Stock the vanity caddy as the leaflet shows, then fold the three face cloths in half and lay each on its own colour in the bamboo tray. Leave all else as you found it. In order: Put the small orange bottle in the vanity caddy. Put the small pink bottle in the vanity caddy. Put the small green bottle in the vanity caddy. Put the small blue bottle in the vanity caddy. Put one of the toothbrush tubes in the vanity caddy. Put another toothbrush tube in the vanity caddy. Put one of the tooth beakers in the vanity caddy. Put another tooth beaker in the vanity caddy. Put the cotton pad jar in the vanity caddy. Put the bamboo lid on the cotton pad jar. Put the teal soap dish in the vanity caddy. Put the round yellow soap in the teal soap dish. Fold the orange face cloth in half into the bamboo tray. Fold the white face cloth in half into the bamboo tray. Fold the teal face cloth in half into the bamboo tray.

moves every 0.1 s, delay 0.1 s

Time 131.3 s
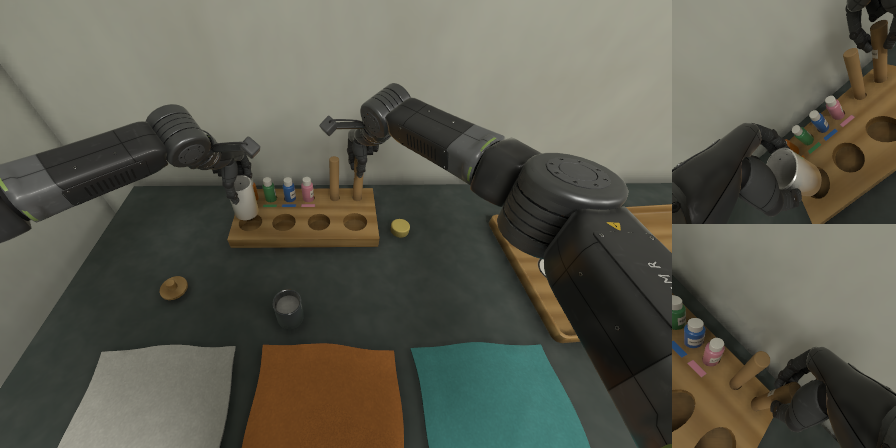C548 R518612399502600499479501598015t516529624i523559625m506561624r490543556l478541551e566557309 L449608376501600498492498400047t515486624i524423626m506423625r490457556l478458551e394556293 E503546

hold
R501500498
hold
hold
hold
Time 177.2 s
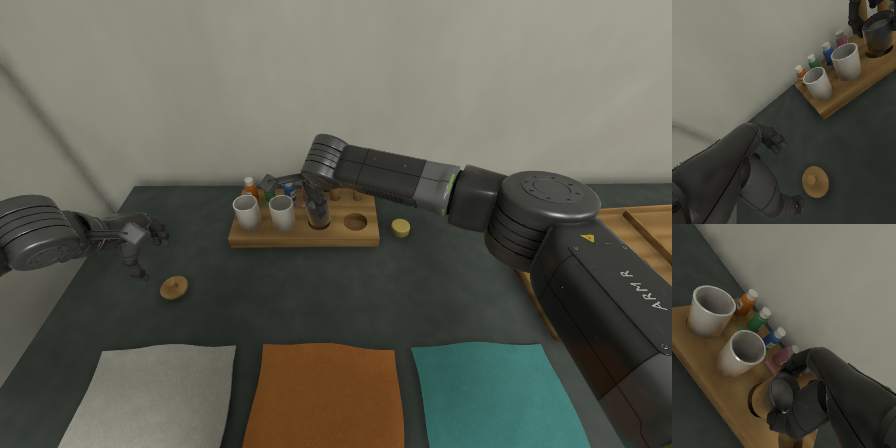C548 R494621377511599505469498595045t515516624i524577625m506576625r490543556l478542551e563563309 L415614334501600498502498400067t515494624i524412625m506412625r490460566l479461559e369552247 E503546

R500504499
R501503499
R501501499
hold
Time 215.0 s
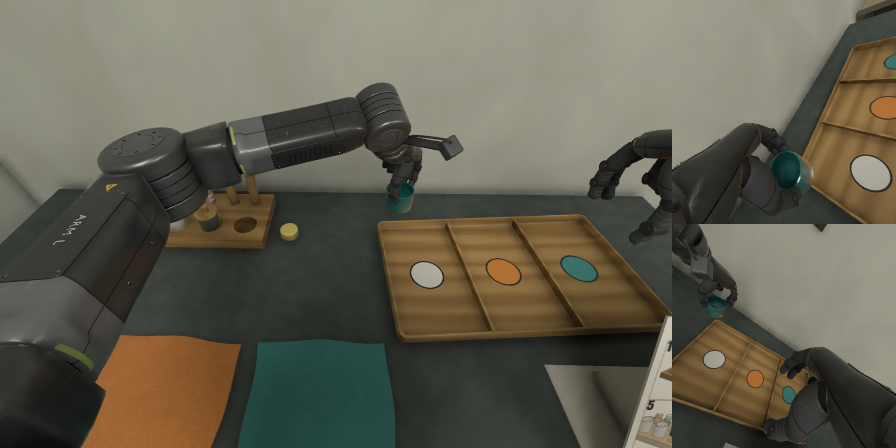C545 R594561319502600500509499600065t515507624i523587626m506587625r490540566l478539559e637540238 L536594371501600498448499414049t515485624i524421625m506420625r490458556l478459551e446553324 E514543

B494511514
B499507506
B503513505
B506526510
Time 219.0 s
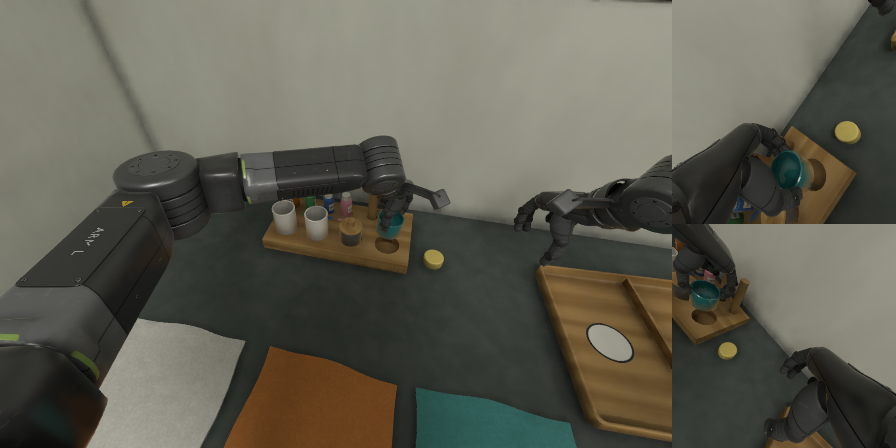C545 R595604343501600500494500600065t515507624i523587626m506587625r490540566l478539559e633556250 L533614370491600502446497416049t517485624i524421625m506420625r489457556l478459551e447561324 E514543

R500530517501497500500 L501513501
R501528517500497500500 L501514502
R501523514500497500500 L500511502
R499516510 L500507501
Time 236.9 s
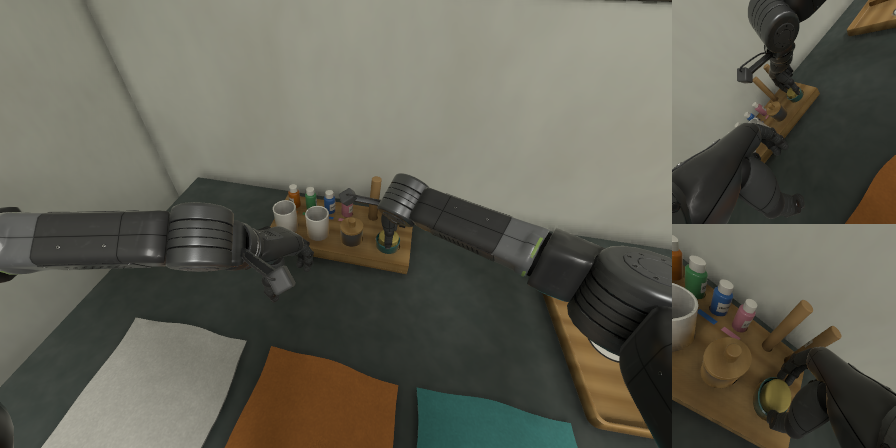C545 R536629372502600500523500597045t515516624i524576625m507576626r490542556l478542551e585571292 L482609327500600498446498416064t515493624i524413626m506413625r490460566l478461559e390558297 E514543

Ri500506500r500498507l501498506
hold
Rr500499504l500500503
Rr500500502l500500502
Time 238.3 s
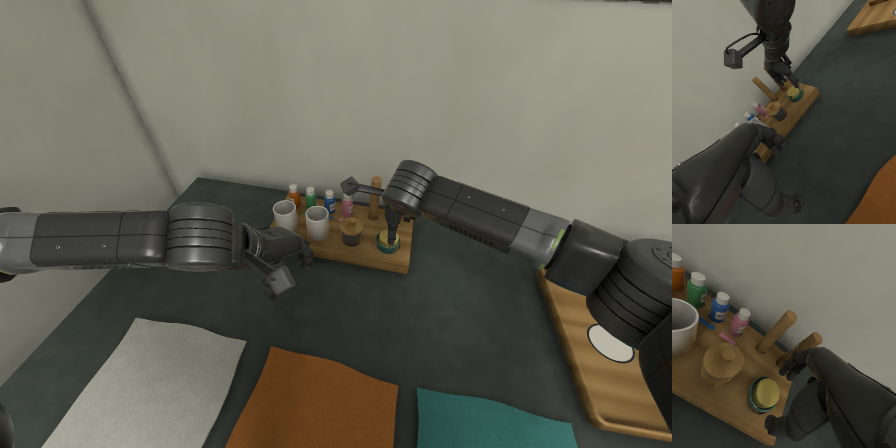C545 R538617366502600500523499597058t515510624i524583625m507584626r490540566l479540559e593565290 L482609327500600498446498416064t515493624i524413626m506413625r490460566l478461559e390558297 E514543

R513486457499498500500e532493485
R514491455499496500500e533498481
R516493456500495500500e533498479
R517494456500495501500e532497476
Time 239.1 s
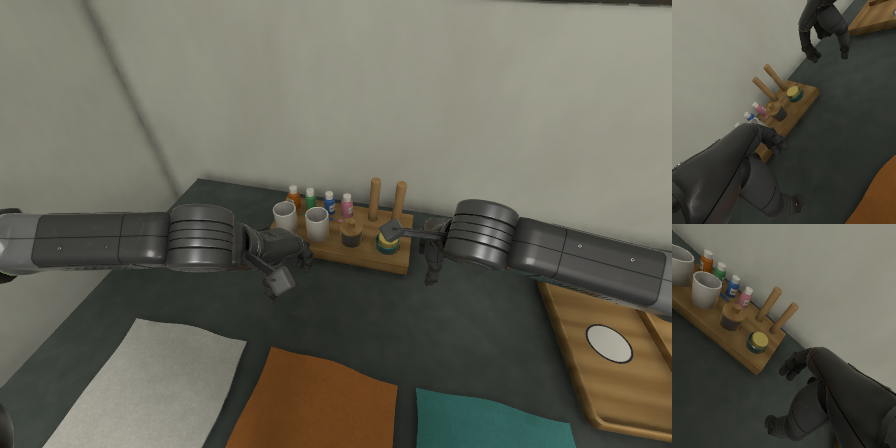C545 R550611332502600501512499599058t515510624i524583625m507584626r490540566l479540559e619563272 L481610328500600498446498416064t515493624i524413626m506413625r490460566l478461559e389558297 E514543

R519498457499495500500
R518498460500495500500
R515498468500496500500
R511499478e514495480
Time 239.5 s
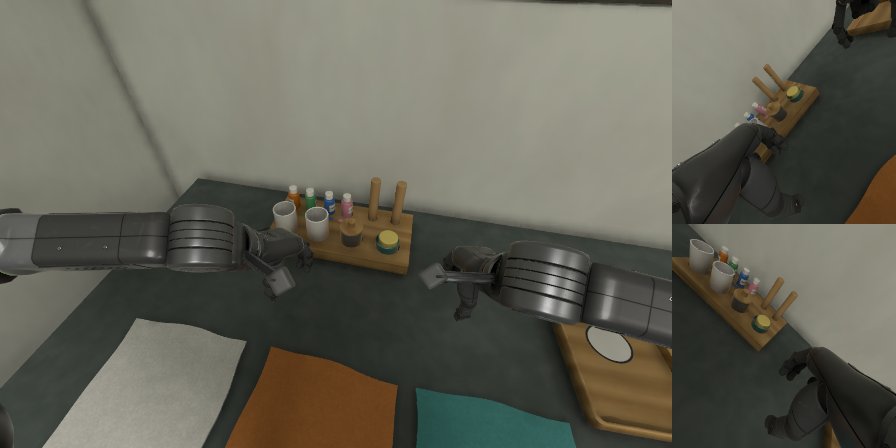C545 R557610316502600501506498600058t515510624i524583625m507584626r490540566l479540559e628563259 L481610328500600498446498416064t515493624i524413626m506413625r490460566l478461559e389558297 E514543

R506499488499499500500
hold
hold
hold
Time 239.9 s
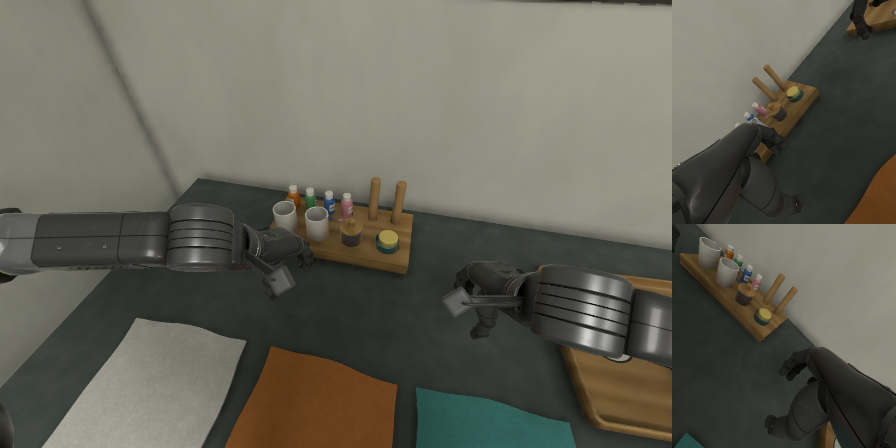C545 R560610312502600501504499600058t515510624i524583625m507584626r490540566l479540559e630561256 L481610328500600498446498416064t515493624i524413626m506413625r490460566l478461559e389558297 E514543

hold
hold
R501500500
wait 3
B498500500
B490501500
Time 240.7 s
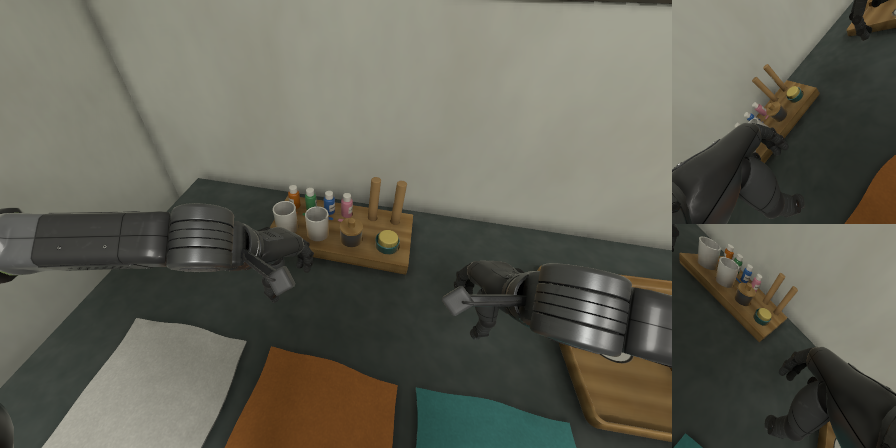C545 R560610312502600501504499600058t515510624i524583625m507584626r490540566l479540559e630561256 L481610328500600498446498416064t515493624i524413626m506413625r490460566l478461559e389558297 E514543

R500499499 B479502500
B468503500
B458504501
B449504501
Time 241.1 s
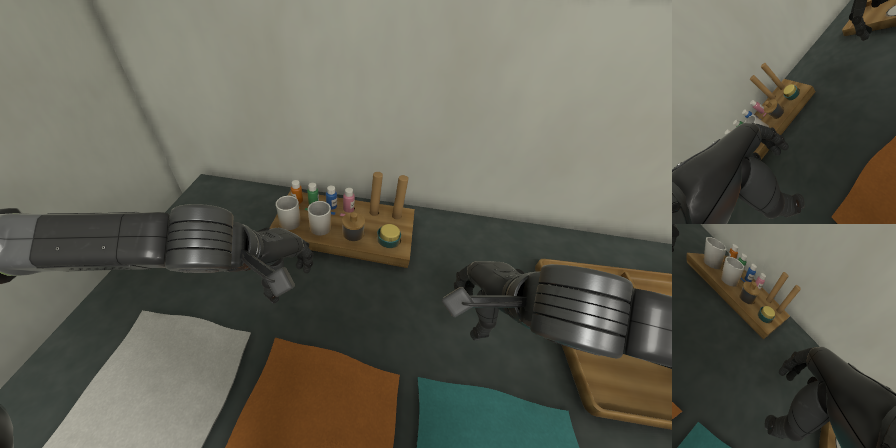C545 R559610311502600500504500600058t515510624i524583625m507584626r490540566l479540559e629561253 L481610327500600498446498416064t515493624i524413626m506413625r490460566l478461559e388558293 E514543

B442505501
B438505500
B434506500
B434506501
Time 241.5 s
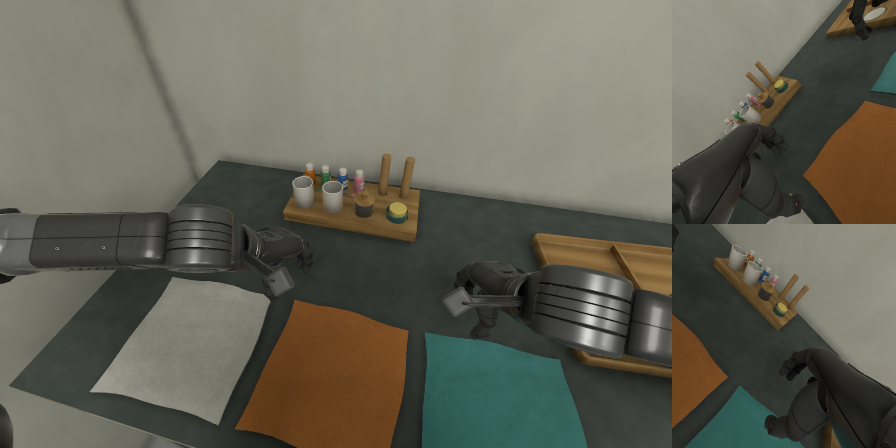C545 R560610312502600501504499600058t515510624i524583625m507584626r490540566l479540559e629561253 L481610327500600498446498416064t515493624i524413626m506413625r490460566l478461559e388558293 E514543

B436505501
B439505501
B445505500
B452504500
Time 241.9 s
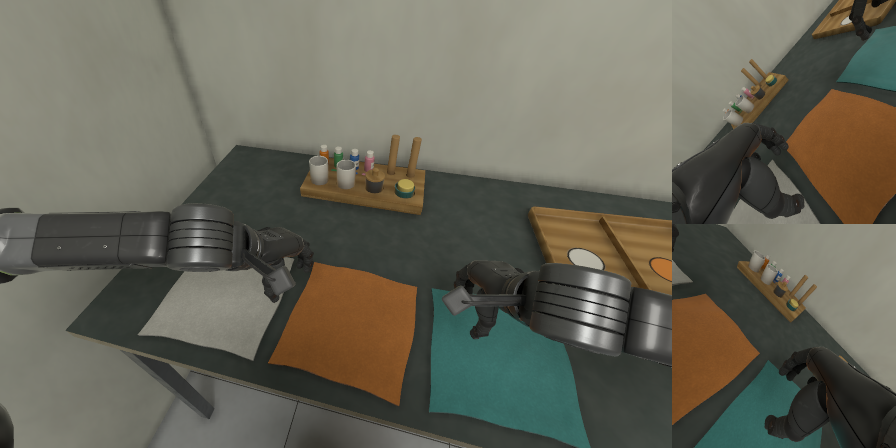C545 R560610313502600501504499600058t515510624i524583625m507584626r490540566l479540559e630561255 L481610328500600498446498416064t515493624i524413626m506413625r490460566l478461559e389558296 E514543

B460503500
B470503501
B482502501
hold
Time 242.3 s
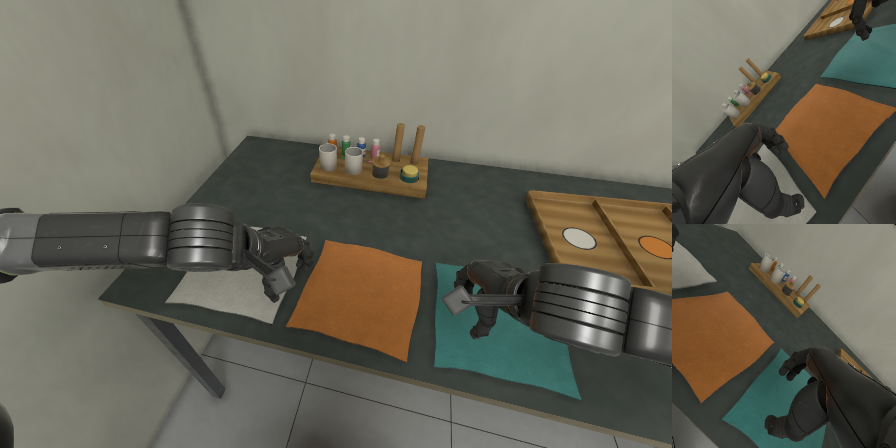C545 R560610313502600501504499600058t515510624i524583625m507584626r490540566l479540559e630561257 L482610328500600498446499416064t515493624i524413626m506413625r490460566l478461559e389558298 E514543

hold
hold
hold
hold
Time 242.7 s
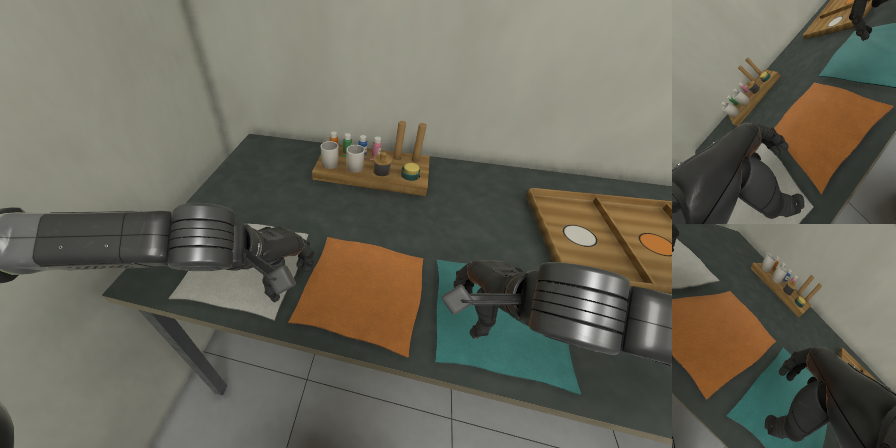C545 R560610312502600500504500600058t515510624i524583625m507584626r490540566l479540559e630561256 L481610327500600498446498416064t515493624i524413626m506413625r490460566l478461559e389558296 E514543

hold
hold
hold
R499500501500499500500i500499500m500499500 L502500501i500499500
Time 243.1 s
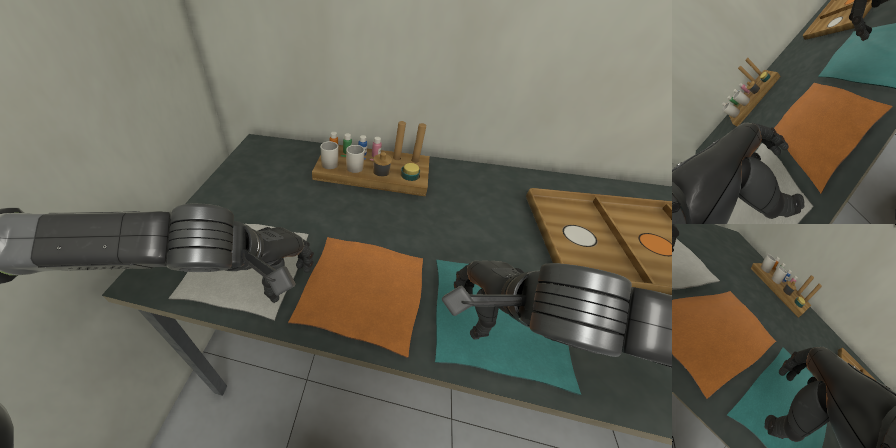C545 R560610312502600501504499600058t515510624i524583625m507584626r490540566l479540559e630561257 L481610328500600498446498416064t515493624i524413626m506413625r490460566l478461559e389558297 E514543

R491500503500496500500t500501500 L508500507500503500500t500495500i500503500m500505500
R481500505500492500500t500506500i500497500m500497499r500500499 L515500514500507500500
R471500508500488500500t500502500i500498500m500497500r500501500 L524500522500511500500m500505500
R465501510500484500500t500503500m500498500 L530501528500514500500t500496500i500504500m500504500
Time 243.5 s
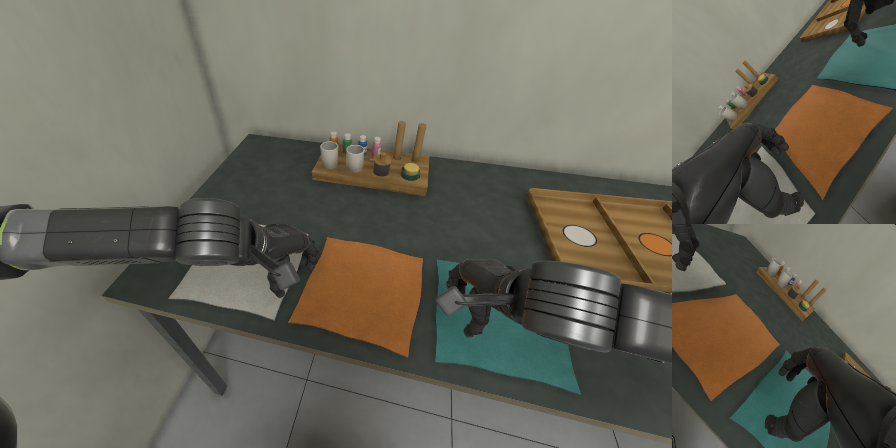C545 R555610314502600501496499600053t515513624i524581625m507582625r490540566l479539559e627562262 L485610332500600498440498420057t515489624i524416626m506418625r490460566l478461559e394559302 E514543

R463502511500482501500t500508499i500495499m500495499r500500499l500500499 L533501531500516499500
R464503510500482501500t500501500i500499500m500499500r500499500l500499500e483501522 L533501531501517499500i500504500
R466503508501483501500t500507499i500496500m500496499r500500499l500500499e484500520 L532502529501517499500t500495499m500503499
R468503507501482500500t500496500i500501500m500501500r500500501l500500501 L531504528501518500500t499500500m500500499
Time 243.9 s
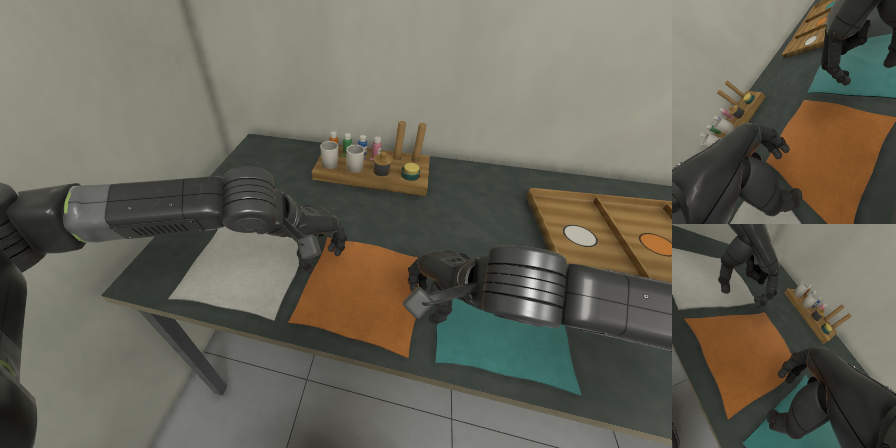C545 R539611319501600501472500596046t515517624i524579625m507579625r490540565l479539559e620563271 L499611344500600498423498436050t515486624i523420626m506421625r490460566l478461559e405560311 E514543

R471505506501482501500i500501500m500501500 L528505527500518500500m500499500e529499517
R472506505501482501500 L525505525501518499500
R474507504500483501500 L524505523501518499500t500501500
R477507504500483501500 L523508521501518499500
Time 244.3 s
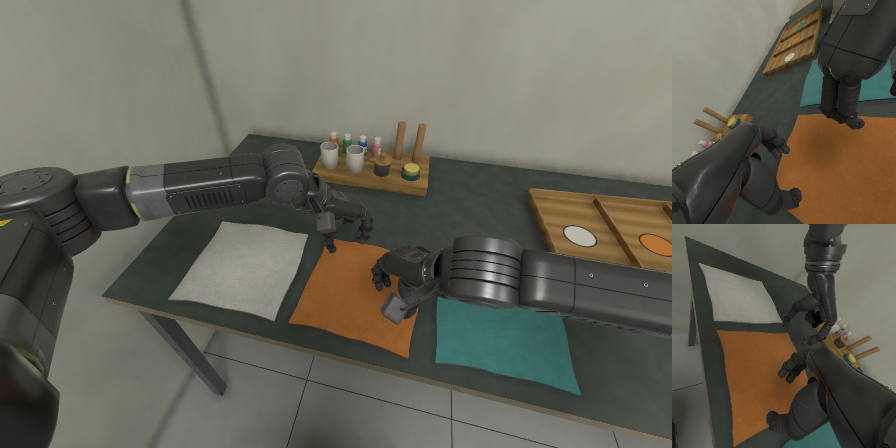C545 R526614322501600502448499586049t515515624i524579625m507579625r490540566l478539560e613564277 L510614356499600498410499457050t515486624i523421626m506420625r490460566l478461559e417561317 E514543

R479507505501482501500 L521508521501518499500
R481508504501482501500 L518510519501518500500
R484510504501483500500 L516510516500518500500
R486511503500483500500 L515510513500519500500
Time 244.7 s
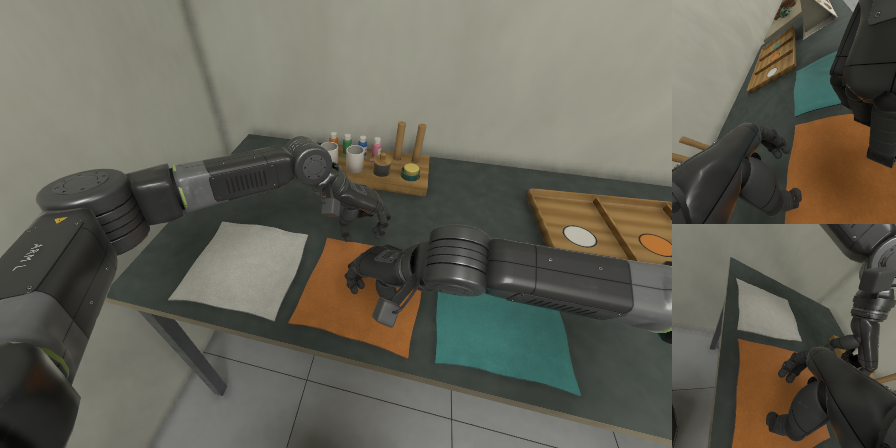C545 R517618324499600502429498570050t515514624i524579625m507579625r490540566l478539560e609565280 L519618364499600498402499482050t515486624i523421626m506420625r490460566l478461559e430565321 E514543

R488512503500482501500 L513511510501519500500
R490512503500482501500 L510512508501518499500
R493514501501482501500 L508514506501518499500
R494516500501483500500e493503505 L506515505501518500500
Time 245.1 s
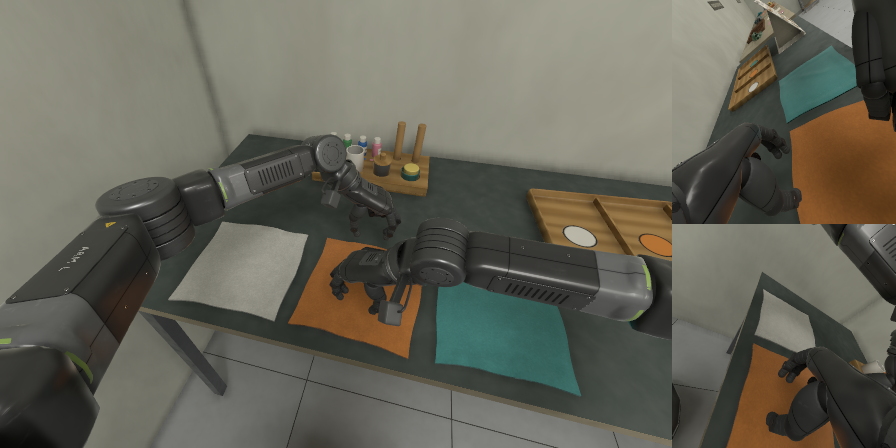C545 R512624326499600502413498550050t515514624i524579625m507579625r490540566l478539560e605566283 L524623369500600498400500508050t515486624i523421626m506420625r490460566l478461559e443570322 E514543

R497520500501485500500 L504519502501516500500
R499523500500488500500 L502522501500513500500
R500522499500493500500 L500522500500508500500
R500519498500497500500 L500519500
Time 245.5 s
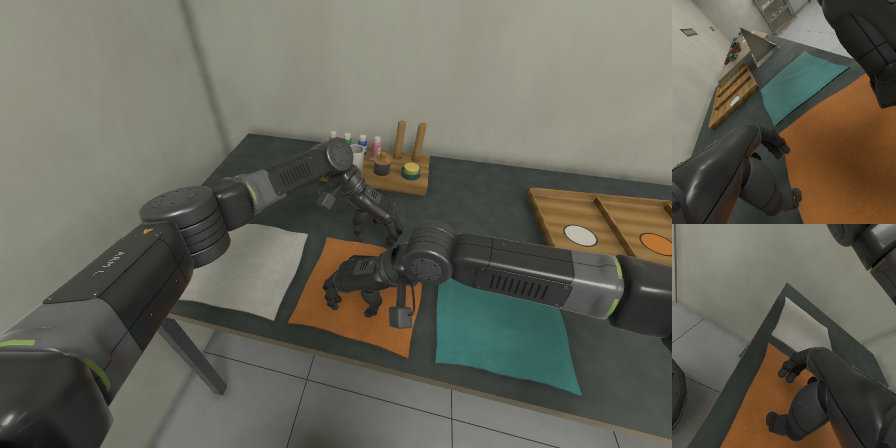C545 R510632326498600502405498531050t515514624i524579625m507579625r490540566l478539560e602570283 L525631370500600498404500529050t515486624i523421626m506420625r490460566l478461559e454574322 E514543

R500511498 L500511499
R500504499 L500503499
hold
hold
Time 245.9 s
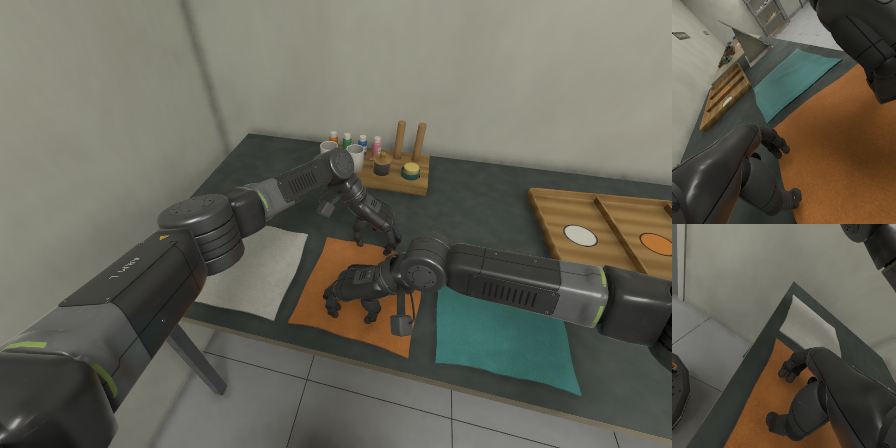C545 R510636326498600502405498530050t515514624i524579625m507579625r490540566l478539560e602572283 L525636370499600498405500530050t515486624i523421626m506420625r490460566l478461559e456575321 E514543

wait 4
R500499498
hold
hold
hold
R499501499 L500501499
R499503499 L500503499
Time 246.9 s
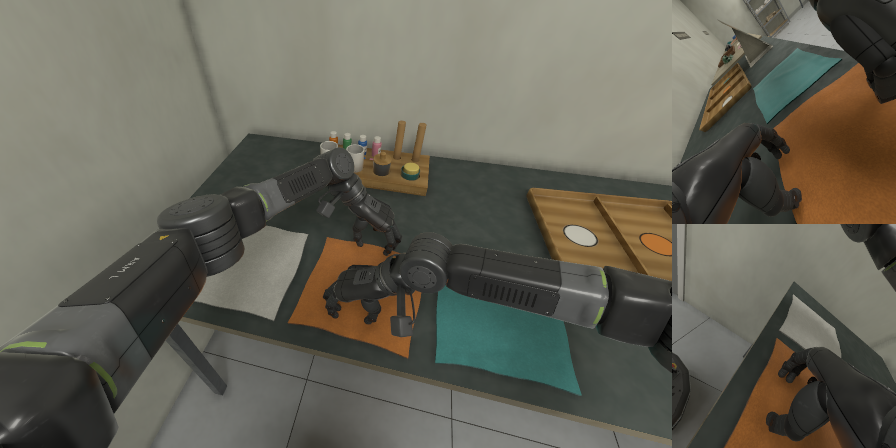C545 R510636326498600502405498530050t515514624i524579625m507579625r490540566l478539560e602572283 L525636370499600498405500530050t515486624i523421626m506420625r490460566l478461559e456575321 E514543

R499505498 L501505498
R500507498 L501506498
R500508499 L500507498
R500507500 L499507498
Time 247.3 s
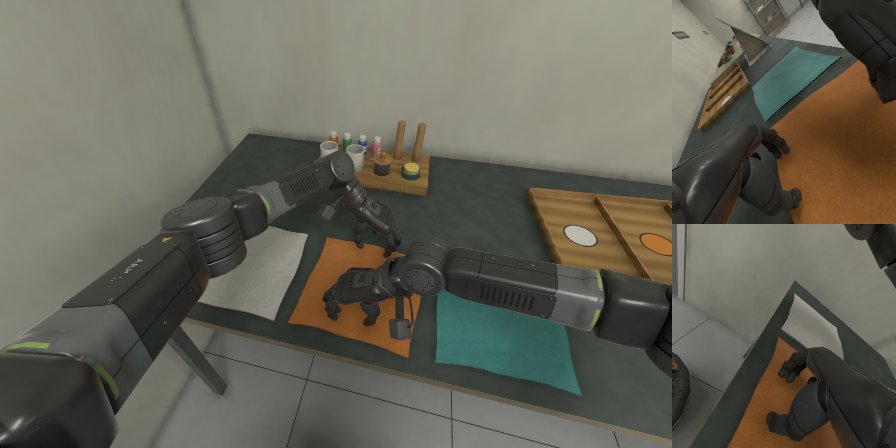C545 R510639326498600502405498530050t515514624i524579625m507579625r490540566l478539560e601574283 L526638370499600498405500530050t515486624i523421626m506420625r490460566l478461559e457577320 E514543

R500505500 L500505499
R500503499 L500503499
L500501499
hold
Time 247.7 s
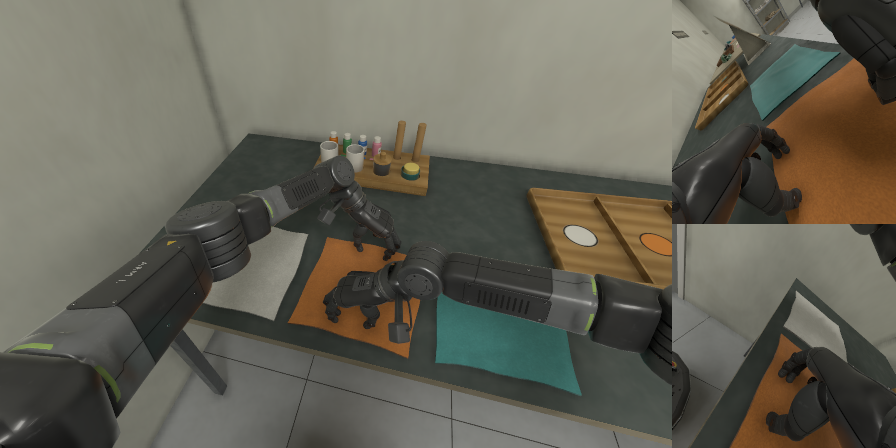C545 R510641326498600502405498530050t515514624i524579625m507579625r490540566l478539560e601575283 L526641370499600498405500530050t515486624i523421626m506420625r490460566l478461559e458577320 E514543

R500500499
Li500500499
Lt500499500
R500501499t499500500 L500501499m500501500
Rt499500501 L500502498e500498501
R499501499 Le499498501
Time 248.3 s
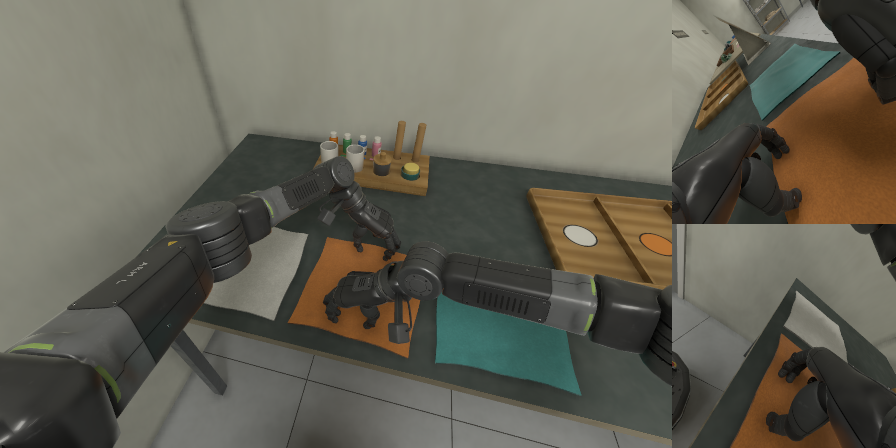C545 R510641326498600502405498530050t515514624i524579625m507579625r490540566l478539560e601575283 L526641370499600498405500530050t515486624i524421625m506421625r490460566l478461559e458577321 E514543

Rm499500501
hold
Lt501498500i500500501
Rt500503500i500497500m500497500 Lt501496500i500502501m500503500
Rt500505500i500495501m500495500 Lt500495500i500504500m500505500
Ri500495500 Li500505500
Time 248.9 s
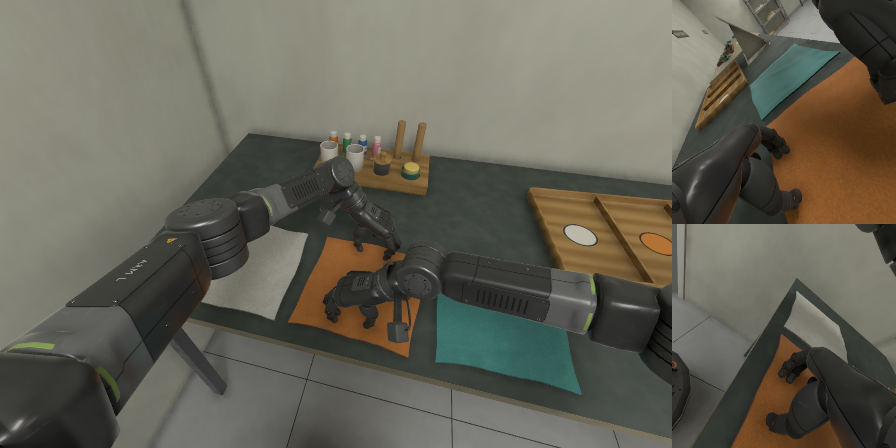C545 R510641326498600502405498530049t515514625i524578625m506578626r490540566l478539560e601575283 L526641370499600499405500530050t515486624i523422626m506422625r490460566l478461559e458576321 E514543

Ri500495500m500494500 Li500505500m500505500
Ri500494500m500494500 Lt500499500i500505500m500505500
Rt500506500m500494500 Li500506500m500505500
Rt500501500i500494500m500494500 Li500506500m500505500
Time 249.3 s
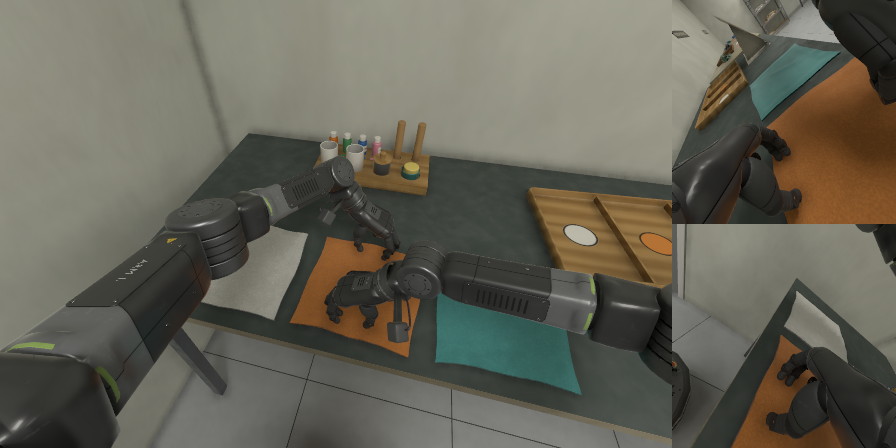C545 R510641326498600502405498530043t515514625i524573626m506572626r490540566l478539560e601575283 L526641370499600499405500530046t515487624i524426626m506426626r490460566l478461559e458576321 E514543

Rt500501499i500493499m500494499 Li500506500m500506500
Ri500493499m500494499 Li500507500m500506500
Ri500493500m500494500 Li500507499m500506499
Rm500495500 Li500508499m500507499
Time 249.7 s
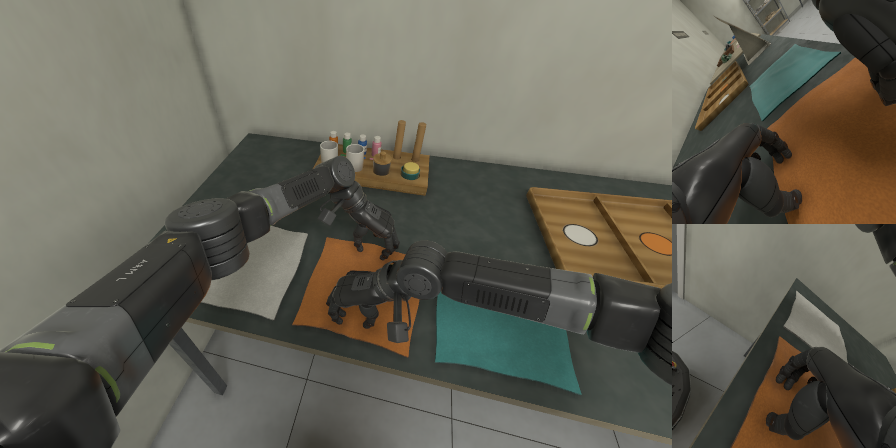C545 R510641326498600502405498530037t515514624i524567625m506565625r490540566l478539560e601575283 L526640370500600499405500530042t515488624i524431626m506430626r490460566l478461559e458576321 E514543

Ri500494500m500495500 Li500508499m500506499
R501502499i499492499m500494499 Lm500505500
Ri499491499m500494500 Li500506500m500505500
Ri499492499m500494500 Li500506500m500505500
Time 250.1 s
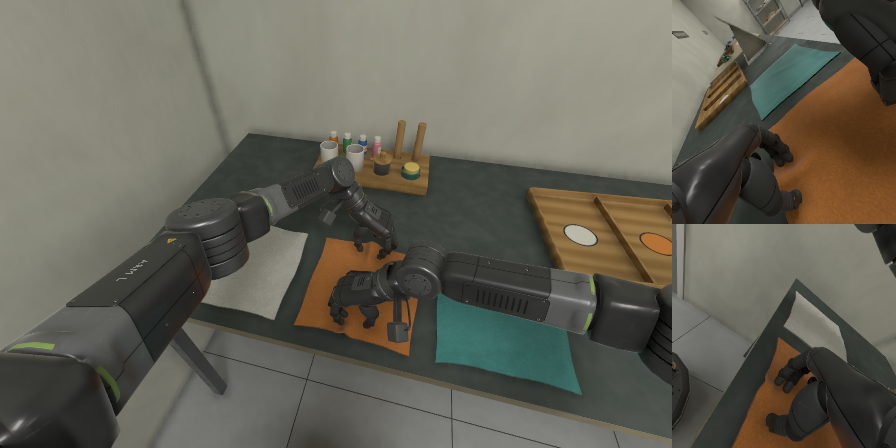C545 R510641326498600502405497530033t515513624i524563626m506560625r490540566l478539560e601575283 L526641370499600499405500530035t514487624i524438626m507436625r490460566l478461559e458576321 E514543

Ri500498499m500495500 Li500506500m500506500
Rm500494499 Li499508499m500506499
Rm500493499 Li499509499m500506499
Li499508499m499507499
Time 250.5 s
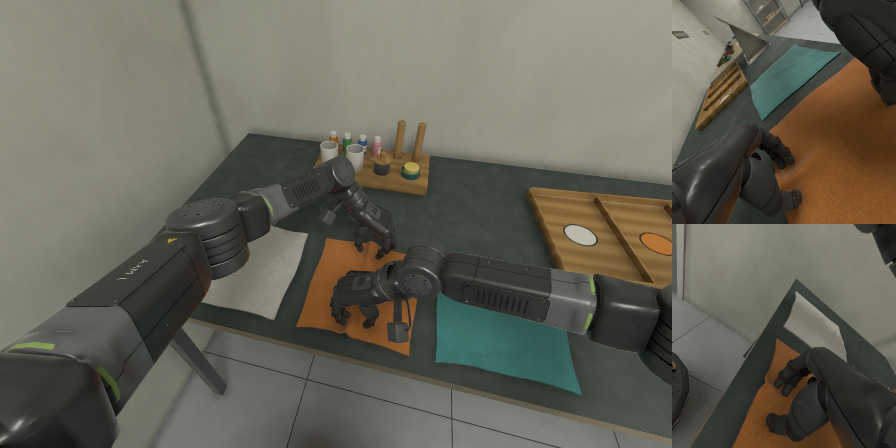C545 R510641326498600502405497530029t515513624i524560626m506555626r490540566l478539560e601575283 L526640370500600498405500530031t515488625i524443626m507440626r490460566l478461559e458576321 E514543

Rt500506500i500499500m500498499 Li500508499
Rt500511499i499496499m500497497r500500499l501500499 Li500503499m500505500
Rt501515499i499494499m500495497r500500497l501500497 Lm500505500
Rt501515498i499494498m500494497 Lm500506500
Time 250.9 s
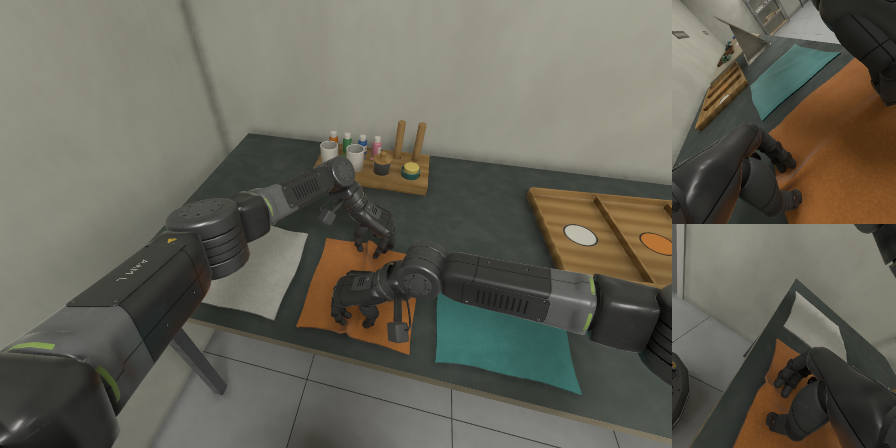C545 R510641326498600502405498530025t515516624i524559625m506553625r490540566l479539559e601575283 L526640370500600498405500530026t514488624i525448626m506445626r490460566l478461559e458576321 E514543

Ri499494498m499494498r500500497 Lm500504499
Rt501509499i499495499m499495499r500500497l500500498 Lt501489499i499504499m500504498
Rl500500498 Lt501485498i498506498m499505496r500500498l501500498
Rt500505500i500497500m500496500r500500497l500500498 Lt501484498i498507498m499506497r500500497
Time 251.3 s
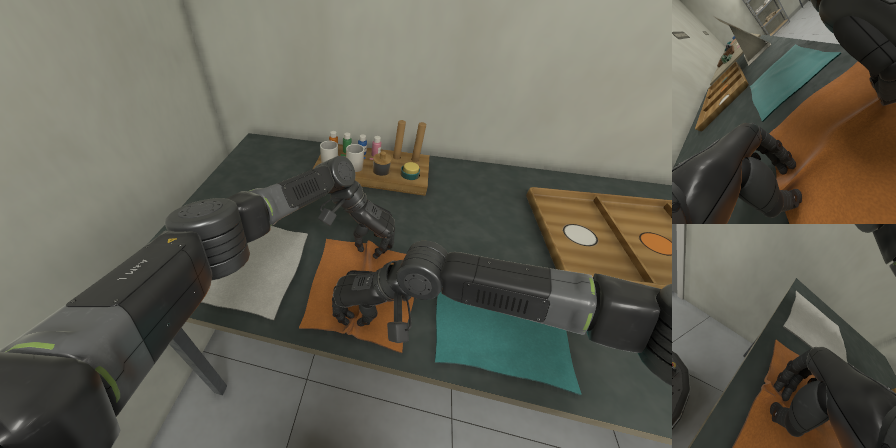C545 R510641326498600502405497530009t515527623i523554624m506548624r490540562l479539556e601575283 L526640370500600499405500530020t515484624i524449625m507448626r490460566l478461559e458576321 E514543

Rt500507499i500496499m500495499r500500497l500501498 Lt501488498i499506498l501500497
Ri500495499m500494499l500501498 Lt500491499i499504499m500505499r500500497
Rt501508498i499495499r500501497l500501498 Lr500500497l500500498
Rt501508498l500501498 Lt500492499i499504498m500506498l500500498
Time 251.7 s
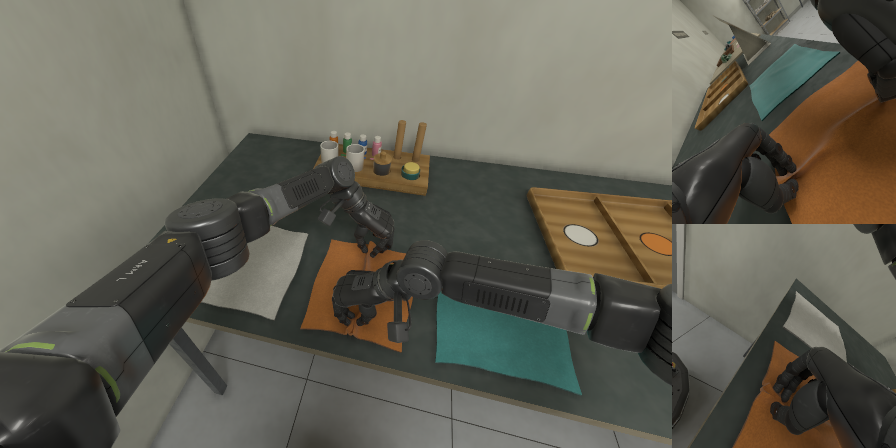C545 R510641326498600502405497530006t515528624i523550624m506547625r490540559l479540553e601575283 L526641370499600498405500530007t516474623i523454624m506451625r490460562l479461556e458576321 E514543

Rt501509498i499496499 Lt500491499m499507498r500499497l500500498
Rr500501499l500501499 Ll500499498
Rt501515496i499494498m499493496r500502500 Lt501485497i498505498m498509496r500499497l500499498
Rt502524492i498490496m498489493 Lt502476492i497508496m498513493r500499498
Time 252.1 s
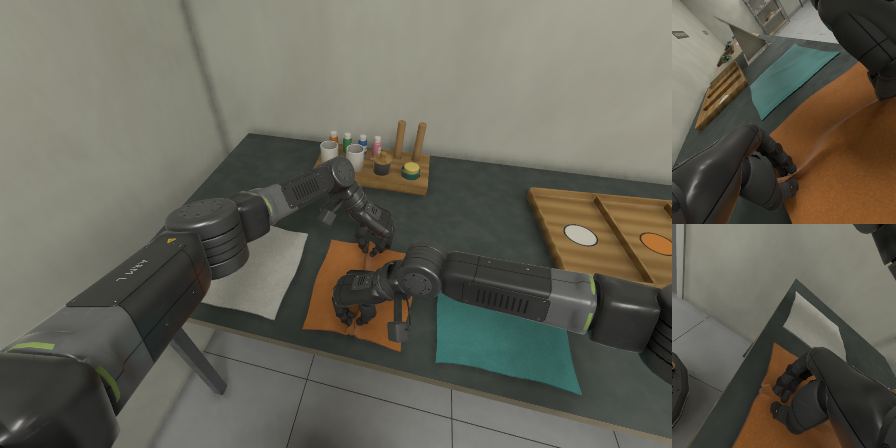C545 R510641327498600503405497530004t515528624i523548624m506546625r490541557l478542551e601575283 L526641370499600499405500530005t516474624i523456623m506452626r490459559l479460554e458576321 E514543

Rt503527490i497489495m498487492r499501500 Lt502473490i496510495m499514491r500499498l500499498
Rt503527490i496489495r499501499 Lt502472490
Rt503527490 Lm498513492r500499498
Rt503527490i498489495 Lt502472490l500499499
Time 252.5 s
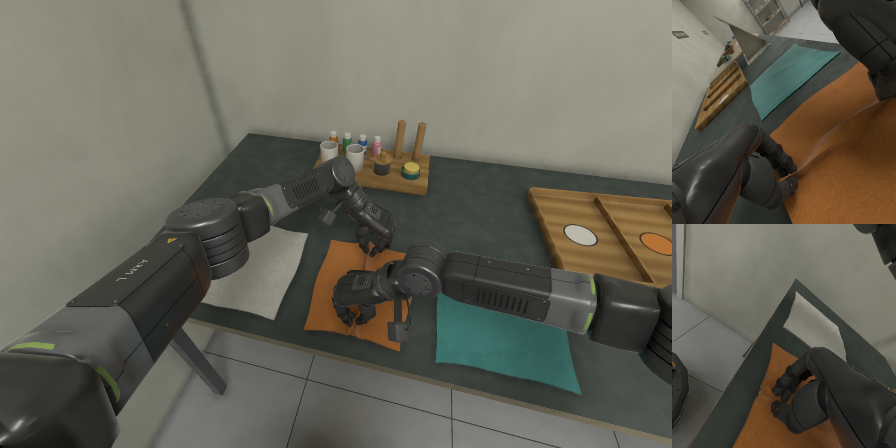C545 R510641326498600502405497530002t514530623i520547624m506546625r490543556l478542551e601575283 L526641370499600499405500530002t516472624i523456624m506453625r490458557l478459552e458576321 E514543

Ri501488495 Lr500499499
R501501498 L499500499
R501497498t504528490e501495501 L499496499
R501491498 L498490499
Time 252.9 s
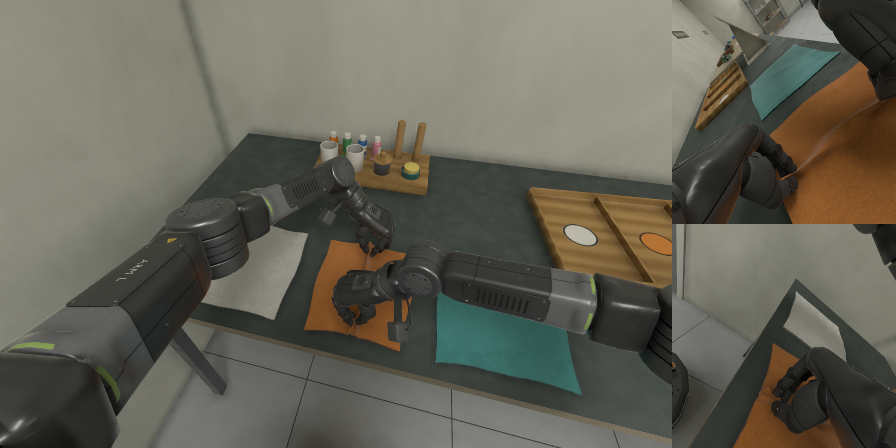C545 R510641326498600502405497530001t515530624i523546624m506546625r490543556l478542551e601574283 L526640370499600498405500530002t516471624i523455624m507453625r490457556l478458551e457576321 E514543

R501484499t503528490 L499483500
R500479499t503528490 L500478499
R499478499i495488494 L501476499
R499479499 L500477499
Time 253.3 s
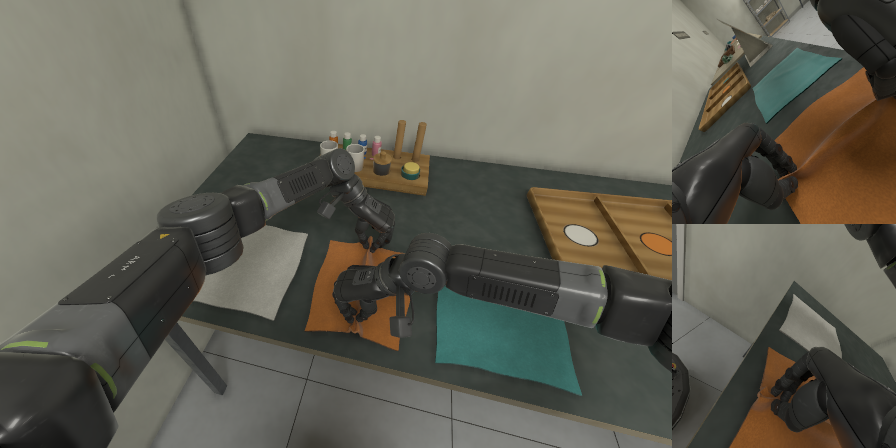C545 R510634326498600502405498530000t516531624i524546624m506545624r490543556l478542551e602570283 L526634369499600498405500530001t516471624i523455624m507454625r490457556l478458551e454573322 E514543

R500479499t502528489 L500479499
R501479499t503528489 L500479499
R501478499i497486493 L500479499
R500478499 L500478499
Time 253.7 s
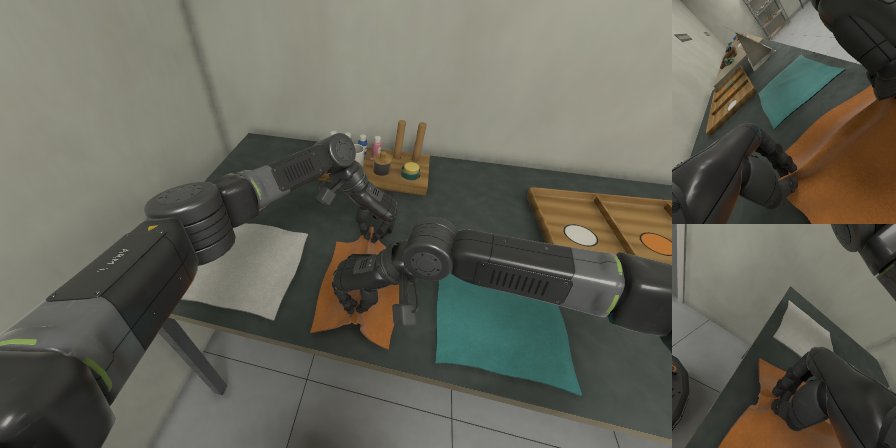C545 R510626326498600502405497530000t515532624i522547625m506545625r490543556l478542551e603566284 L526625370499600498405500530001t516471624i523455624m507454625r490457556l478458551e452570323 E514543

R500477499e502486501 L499478499
R500478498e502486501 L500478498
R500478498e502487501 L500478498
R500479498e501489501 L500478499
